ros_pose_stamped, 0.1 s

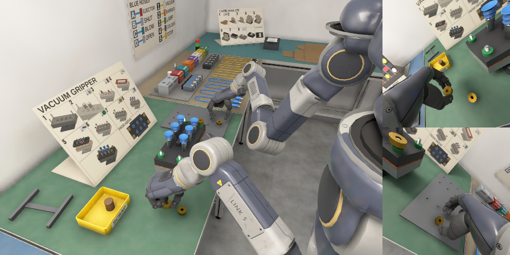R 430 -461 853, 0 0 -100, 99 11 0, 37, tips 15 21 124, 24 73 125, 6 72 125, -10 41 66, -21 39 59. L 412 54 885, 0 0 -100, -99 -12 0, 18, tips 15 -30 124, 24 -62 125, 6 -63 125, -10 -42 56, -22 -42 51. Base. Camera 194 401 1411, 32 -75 -57, -92 -40 0
right_pose: {position: {x: 0.4297, y: -0.4611, z: 0.8533}, orientation: {x: 0.669, y: 0.743, z: 0.001, w: 0.002}}
right_gripper: {position: 0.0366}
right_thumb: {thumb_x: 0.0148, thumb_y: 0.0211, thumb_z: 0.1241}
right_index: {index_x: 0.0238, index_y: 0.0730, index_z: 0.1249}
right_middle: {middle_x: 0.0062, middle_y: 0.0724, middle_z: 0.1250}
right_ring: {ring_x: -0.0097, ring_y: 0.0406, ring_z: 0.0661}
right_little: {little_x: -0.0209, little_y: 0.0394, little_z: 0.0593}
left_pose: {position: {x: 0.4119, y: 0.0538, z: 0.8846}, orientation: {x: 0.748, y: -0.663, z: 0.000, w: 0.003}}
left_gripper: {position: 0.0179}
left_thumb: {thumb_x: 0.0150, thumb_y: -0.0299, thumb_z: 0.1241}
left_index: {index_x: 0.0236, index_y: -0.0620, index_z: 0.1252}
left_middle: {middle_x: 0.0059, middle_y: -0.0635, middle_z: 0.1251}
left_ring: {ring_x: -0.0103, ring_y: -0.0419, ring_z: 0.0561}
left_little: {little_x: -0.0217, little_y: -0.0417, little_z: 0.0511}
base: {forward: 0.0000, left: 0.0000, turn_left: 0.000}

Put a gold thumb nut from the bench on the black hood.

right_gripper: {position: 0.0365}
right_thumb: {thumb_x: 0.0145, thumb_y: 0.0212, thumb_z: 0.1248}
right_index: {index_x: 0.0238, index_y: 0.0729, index_z: 0.1249}
right_middle: {middle_x: 0.0063, middle_y: 0.0725, middle_z: 0.1249}
right_little: {little_x: -0.0211, little_y: 0.0395, little_z: 0.0591}
left_pose: {position: {x: 0.4267, y: 0.0415, z: 0.9041}, orientation: {x: 0.771, y: -0.637, z: 0.002, w: -0.001}}
left_gripper: {position: 0.0033}
left_thumb: {thumb_x: 0.0171, thumb_y: -0.0491, thumb_z: 0.1182}
left_index: {index_x: 0.0224, index_y: -0.0523, index_z: 0.1222}
left_middle: {middle_x: 0.0054, middle_y: -0.0537, middle_z: 0.1212}
left_ring: {ring_x: -0.0106, ring_y: -0.0421, ring_z: 0.0559}
left_little: {little_x: -0.0211, little_y: -0.0412, little_z: 0.0516}
